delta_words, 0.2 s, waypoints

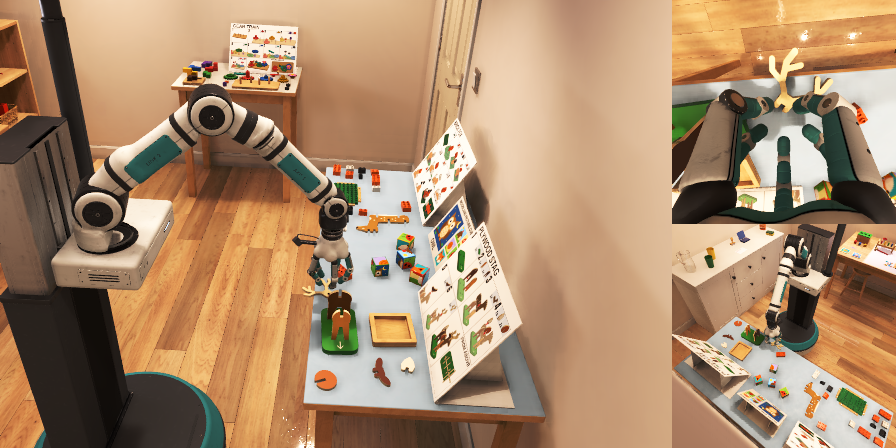R 30 984 1302, 0 100 0, 87 0 50, 47, tips 0 -32 147, 29 -10 146, 19 26 146, -18 24 147, -29 -9 146. Base. Camera 1048, 3 52 85, 100 -5 0

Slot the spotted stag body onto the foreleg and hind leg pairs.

R up 47 tipaway 0 open 1t500500500i500500500m500500500r500501500l500500500 B500500500
